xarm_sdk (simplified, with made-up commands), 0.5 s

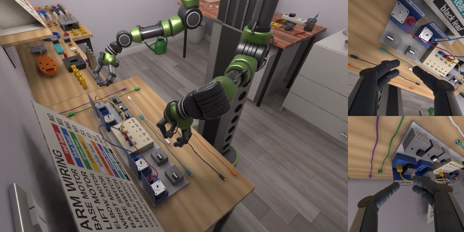R 511 -254 932, 56 50 -66, -58 81 12, 26, tips 0 -22 145, 12 21 147, -12 21 147. L 463 257 979, 7 -16 -98, 48 -86 18, 26, tips 0 22 145, 12 -21 147, -12 -21 147. Base. Camera 722 606 1502, -43 -57 -70, -81 59 2
right.set_servo_cartesian([511.1, -253.9, 931.8, 169.9, 47.6, -152.0])
right.set_gripper_position(174)
right.move_thumb(0.0, -22.0, 145.2)
right.move_index(11.5, 21.2, 146.6)
right.move_middle(-11.5, 20.6, 146.5)
left.set_servo_cartesian([462.6, 257.4, 979.1, 169.9, 0.9, 28.8])
left.set_gripper_position(176)
left.move_thumb(0.0, 22.3, 145.3)
left.move_index(11.5, -20.9, 146.8)
left.move_middle(-11.5, -21.1, 146.7)
base.move(0.0, 0.0, 0.0)

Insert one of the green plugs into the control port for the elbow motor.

right.set_servo_cartesian([414.8, -274.2, 933.1, 160.8, 12.4, -159.8])
right.move_thumb(0.0, -22.1, 145.1)
right.move_index(11.5, 21.3, 146.0)
right.move_middle(-11.5, 20.7, 146.5)
left.set_servo_cartesian([463.0, 257.3, 979.0, 169.9, 0.9, 28.8])
left.move_thumb(0.0, 22.8, 145.6)
left.move_index(11.5, -20.6, 146.7)
left.move_middle(-11.5, -21.2, 146.7)
base.move(-0.1, 0.0, 0.0)
